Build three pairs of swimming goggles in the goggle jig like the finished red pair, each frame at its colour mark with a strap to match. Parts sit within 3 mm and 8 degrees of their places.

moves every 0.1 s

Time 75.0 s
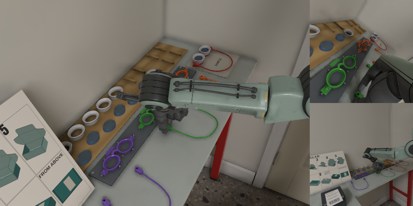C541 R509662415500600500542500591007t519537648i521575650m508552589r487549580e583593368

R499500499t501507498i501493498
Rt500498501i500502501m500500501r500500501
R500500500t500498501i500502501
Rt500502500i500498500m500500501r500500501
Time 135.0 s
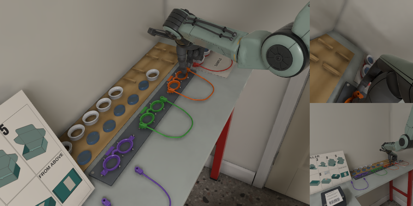C541 R529660487500600499554500584009t519535649i521572650m508554576r486552567e572586395

R498498500500510500500t500502500i500502500m500499505r500498504
R498500500501510499500t500502500r500497508
R499499501501507499500t500502500m500499509r500497509
Rm500500507r500498508
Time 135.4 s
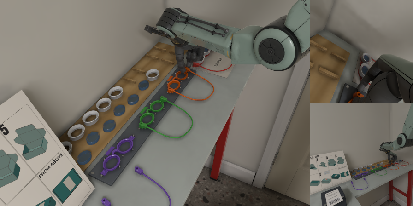C541 R529660487501600500564499577007t520537649i521574650m508553581r486549574e568584398

Rt500501500m500501505
Rt500502500i500498500m500500505r500500503
Rt500505500i500495500
Ri500494500
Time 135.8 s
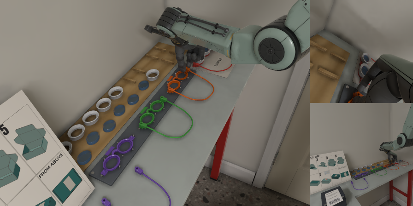C541 R529659487501600500564499577003t520540649i521571651m508552589r486548579e568584398

Rt500505500i501494500
Rt500501499i500497499
Rt500505498i501494498m500500498r500500499
Rt501508497i501492497m500500496r500500496
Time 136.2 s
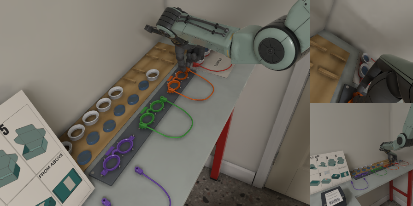C541 R529659487501600500564499577001t519540649i521569650m508552589r486549579e568584398

hold
Rt501508498m500500496r500500496
Rm500500496r500500497
Rm500500496r500500497
